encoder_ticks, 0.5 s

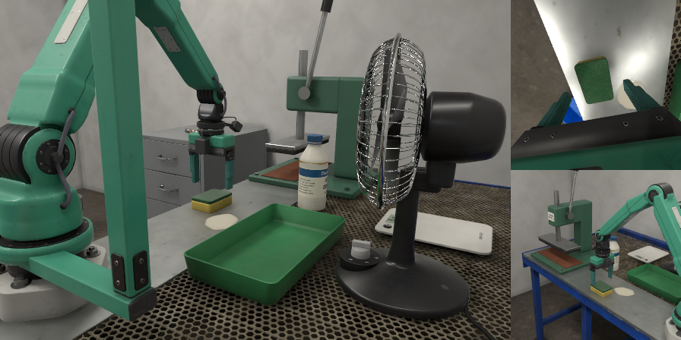R joints -4 28 106 46 4, 449 30 769, 0 0 -100, 0 -100 0, 96. Camera -295 -558 1035, 83 51 -24, 53 -85 1
2005,2370,3254,2569,2091,96

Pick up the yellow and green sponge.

2003,2423,3273,2496,2088,96
